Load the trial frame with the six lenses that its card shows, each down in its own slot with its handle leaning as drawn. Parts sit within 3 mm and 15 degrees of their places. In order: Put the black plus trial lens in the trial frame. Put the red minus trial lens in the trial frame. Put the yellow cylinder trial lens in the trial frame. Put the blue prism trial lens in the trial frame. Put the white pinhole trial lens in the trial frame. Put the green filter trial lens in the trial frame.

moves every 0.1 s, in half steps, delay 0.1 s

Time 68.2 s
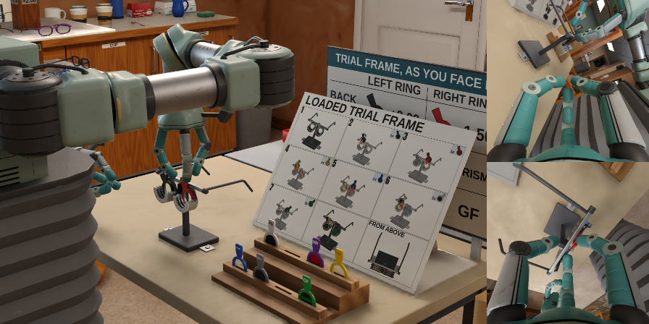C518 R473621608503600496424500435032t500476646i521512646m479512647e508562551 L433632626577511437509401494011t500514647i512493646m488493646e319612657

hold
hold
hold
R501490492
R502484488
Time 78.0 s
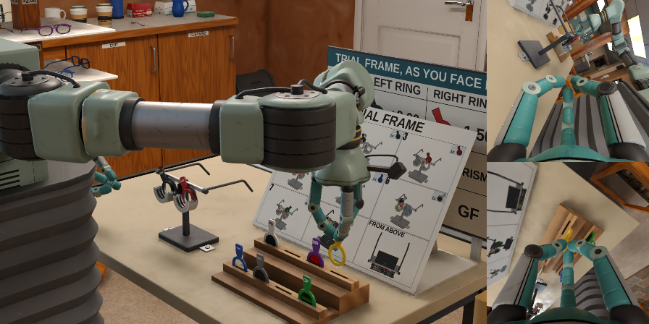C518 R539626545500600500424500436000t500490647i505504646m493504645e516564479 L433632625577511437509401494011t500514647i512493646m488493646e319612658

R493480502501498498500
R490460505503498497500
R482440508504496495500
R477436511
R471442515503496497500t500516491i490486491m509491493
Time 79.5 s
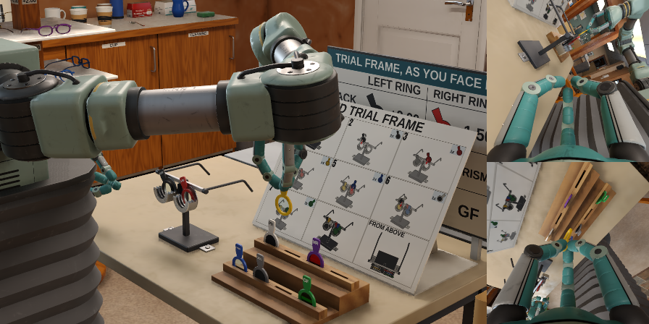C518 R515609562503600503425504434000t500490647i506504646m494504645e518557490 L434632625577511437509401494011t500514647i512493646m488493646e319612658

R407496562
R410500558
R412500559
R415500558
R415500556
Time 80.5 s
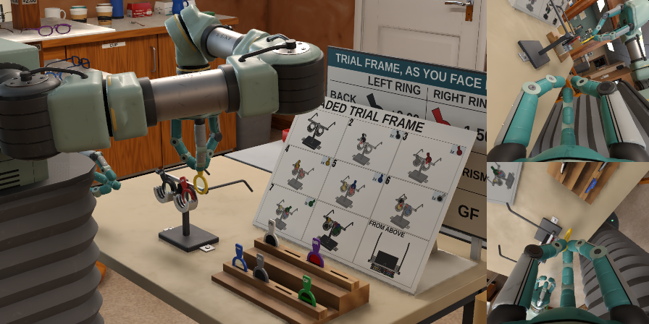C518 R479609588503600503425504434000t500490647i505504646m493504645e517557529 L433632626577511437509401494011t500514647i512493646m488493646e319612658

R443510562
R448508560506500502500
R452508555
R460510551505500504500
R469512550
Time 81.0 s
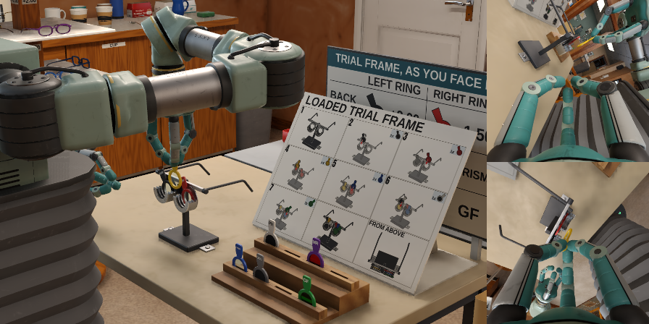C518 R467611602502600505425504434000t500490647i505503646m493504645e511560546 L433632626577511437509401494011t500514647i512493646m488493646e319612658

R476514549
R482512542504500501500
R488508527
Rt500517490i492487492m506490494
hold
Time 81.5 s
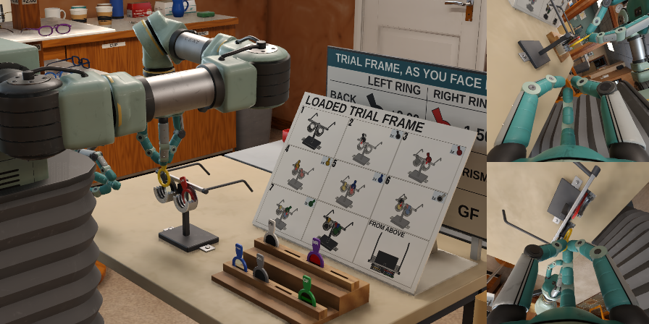C518 R462614612500600506425504434000t500490647i505503646m493504645e507562555 L433632626577511437509401494011t500514647i512493646m488493646e319612658

hold
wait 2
R501498496
hold
R502498494m505489495
hold
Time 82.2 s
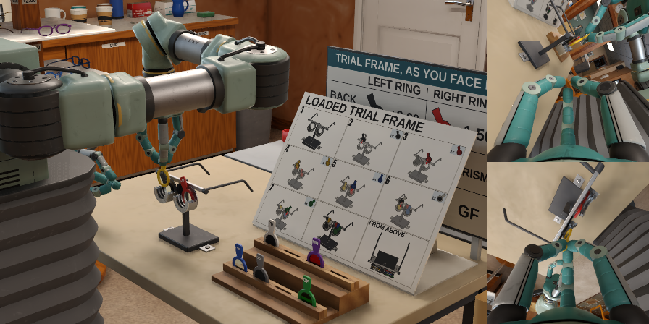C518 R462615612500600507425504434000t500490647i505504646m493504645e507563555 L433632626577511437509401494011t500514647i512493646m488493646e319612658

hold
hold
R499500497
R501504498499502497500
R500506500497504497500
R500508500497506497500
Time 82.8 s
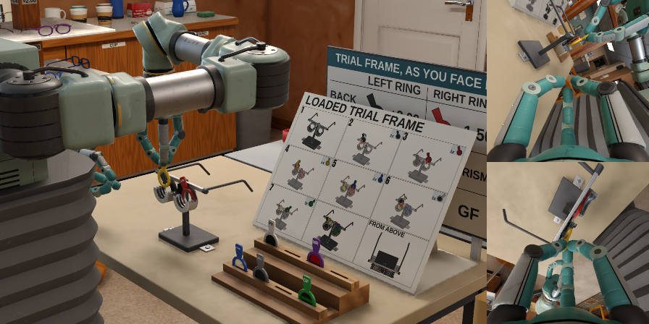C518 R462615612500600506425504434000t500490647i505504646m493504645e506563555 L433632626577511437509401494011t500514647i512493646m488493646e319612658

R500508500497504497500
R499508497499504497500
R499508497
R499508497
R500508496
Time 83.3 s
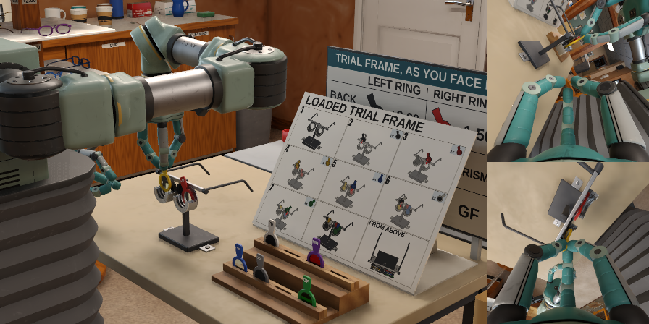C518 R462617613502600505423505436000t500490647i505504646m493504645e506563556 L433632626577511437509401494011t500514647i512493646m488493646e319612658

hold
hold
hold
R501500498
R501500498498500499500
R499504497
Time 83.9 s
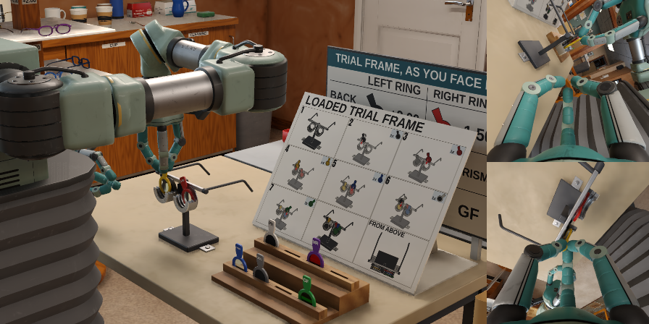C518 R462619612502600505423505436000t500490647i505504646m493504645e506564556 L433632626577511437509401494011t500514647i512493646m488493646e319612658

R499504497497500497500t500515492i485491489m513493491
R499506497
R498506499497500497500
R499506497
R499506497
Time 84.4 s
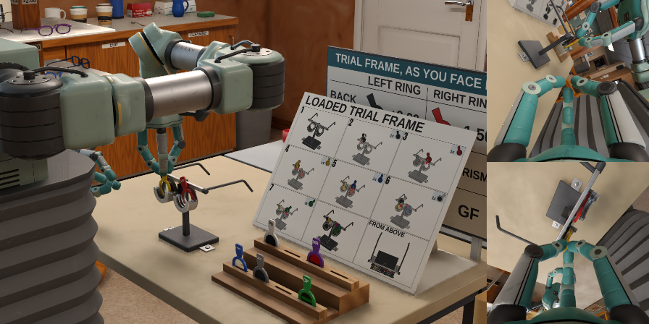C518 R462620613504600503423505436000t500491647i505504646m494505645e505564557 L433632626577511437509401494011t500514647i512493646m488493646e319612658

R499504497
R499504497499500497500
R499504497
hold
R500502496
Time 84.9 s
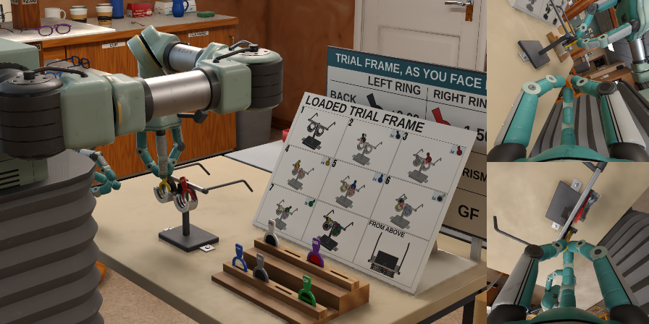C518 R462621613505600502423505436000t500491647i505504646m494505645e504564558 L433632626577511437509401494011t500514647i512493646m488493646e319612658

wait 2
R500500496t500507496i492495495m507496496
R500498496t500499500i500500501m501500500
Rt500498500i501501500m499501500
Rt500498500i502501500m498501500
Rt500497499i503502499m497502499
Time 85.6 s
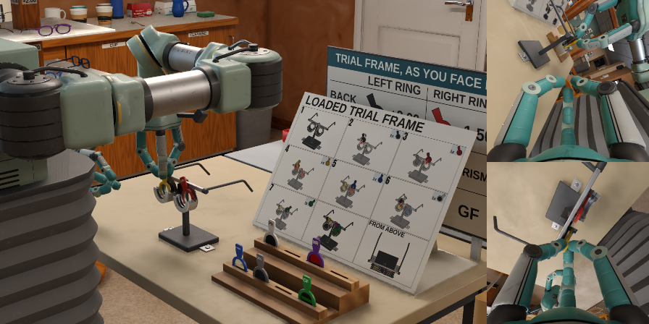C518 R462621613506600502423505436004t500488647i506506647m492506646e504564558 L433632626577511437509401494011t500514647i512493646m488493646e319612658

Rt500494500i507503500m495502500
Rt500495500m495502501
Ri506502500
Ri503501500m497501501
hold
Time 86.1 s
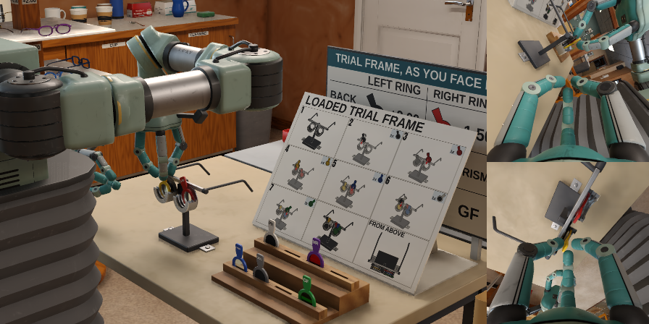C518 R462621613505600501423505436016t500483647i513508646m487508646e504564558 L433632626577511437509401494011t500514647i512493646m488493646e319612658

R501496498t500494500i505502501m495503501
R499492497t500492500i505502501m495503501
R499486497m496502500
R497480497t500499500
R499478497
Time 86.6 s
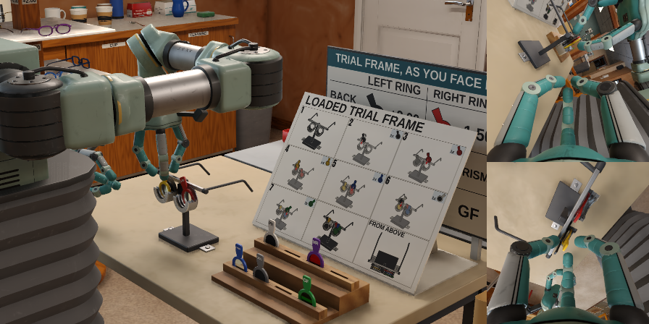C518 R462620613505600501423505436028t500476647i518511647m482511647e504564558 L433632626577511437509401494011t500514647i512493646m488493646e319612658

R499478497
R501478498
R501478498
R504480495
R513484483
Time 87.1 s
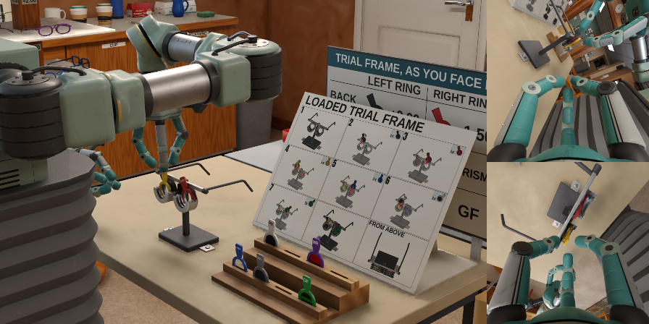C518 R462616613505600502423505436028t500478647i519511647m481511646e504561558 L433632626577511437509401494011t500514647i512493646m488493646e319612658

R524490469499500502500
R536494456
R540496449
R544496444499500502500
R545494442
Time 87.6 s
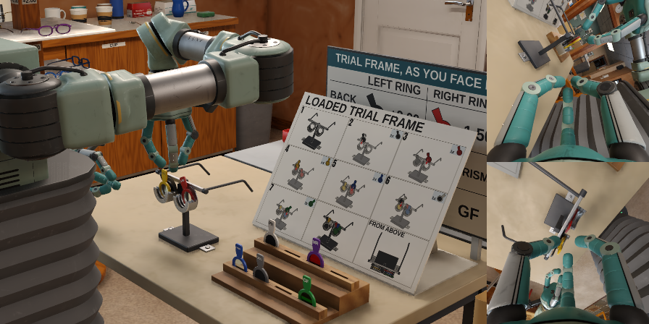C518 R468615606505600501423504436028t500478647i519511647m481511646e508560552 L433632626577511437509401494011t500514647i512493646m488493646e319612658

R546496438499498504500
R549496437
R550498433
R551498431499500502500
R552500430499500502500
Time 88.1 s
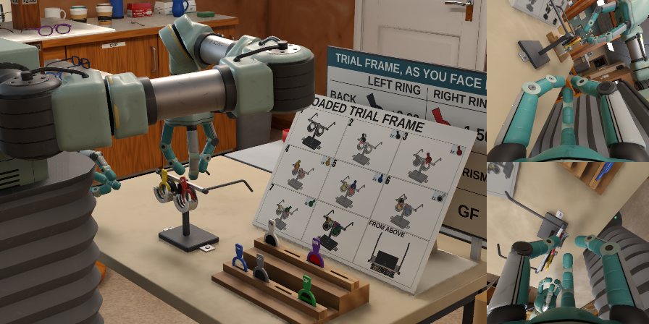C518 R479614592503600501424503435028t500478647i519511647m481511646e516560533 L433632626577511437509401494011t500514647i512493646m488493646e319612658

R552504430499500504500
R548514428
R543528429
R540540432
R537548439499500502500
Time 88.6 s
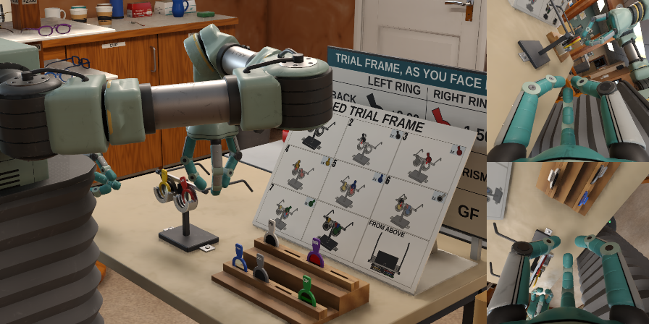C518 R488617579501600500424501435028t500478647i519511647m481511646e519561518 L433632626577511437509401494011t500514647i512493646m488493646e319612658

R535552447
R531554452
R528552459
R523548466
R520544473
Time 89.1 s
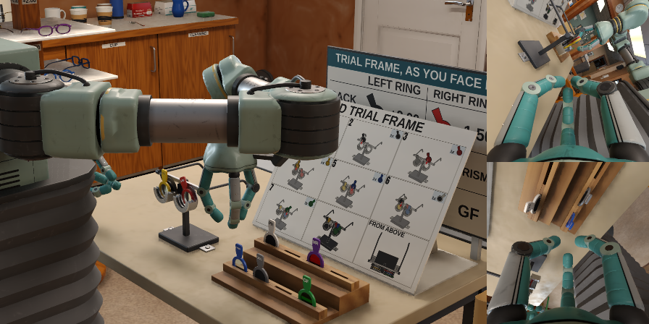C518 R496629568500600500424500435028t500478647i519511647m481511646e520568503 L433632625577511437509401494011t500514647i512493646m488493646e319612658

R514540480
R509526488
hold
hold
hold
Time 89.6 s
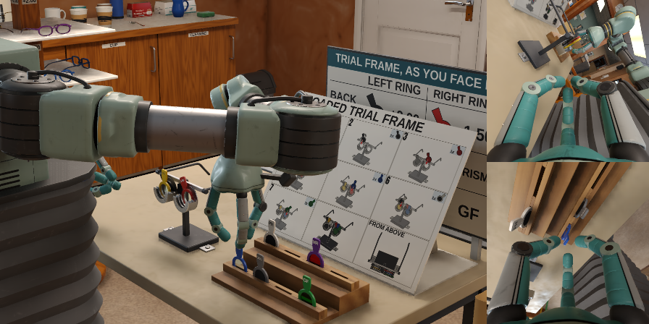C518 R498636565500600500424500435028t500478647i519511647m481511646e519572499 L433632625577511437509401494011t500514647i512493646m488493646e319612658

hold
hold
hold
R498498499
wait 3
R498500499
R498502499
R498506499
R499508497
R500510496
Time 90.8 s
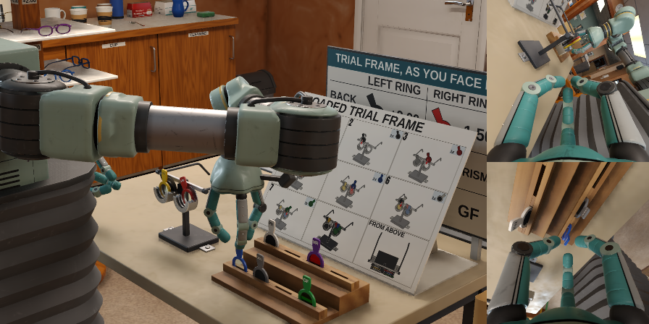C518 R498637566500600500424500435028t500478647i519511647m481511646e519572499 L433632625577511437509401494011t500514647i512493646m488493646e319612658

R500512496
R498512495
R497512497
R497508497
R499506497
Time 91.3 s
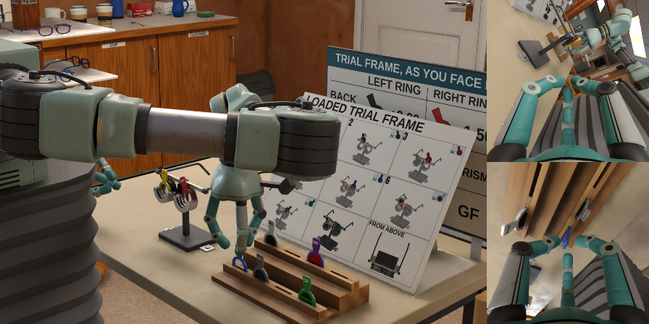C518 R498639565500600500424500435028t500478647i519511647m481511646e519574499 L433632625577511437509401494011t500514647i512493646m488493646e319612658

hold
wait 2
R500500500
hold
hold
R500498500
